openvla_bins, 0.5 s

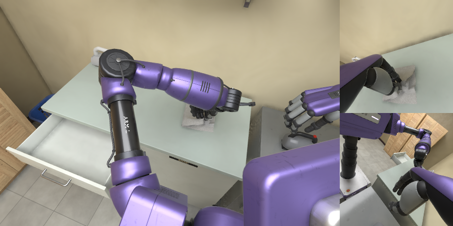R 618 73 869, -6 64 77, -100 -4 -5, 45, tips 27 46 218, 37 118 219, 7 118 219, -22 119 213, -48 122 191. L 214 15 1098, -6 63 78, 28 76 -59, 0, tips 25 -70 218, 36 -93 221, 6 -89 219, -22 -88 213, -48 -91 191. Camera 1807, 6 -64 -77

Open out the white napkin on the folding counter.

128 128 128 128 128 128 69 128 128 128 128 128 128 128 128 128 128 128 128 128 128 128 132 146 123 128 128 128 0 128 128 128 128 128 128 128 128 128 128 128 128 128 128 128
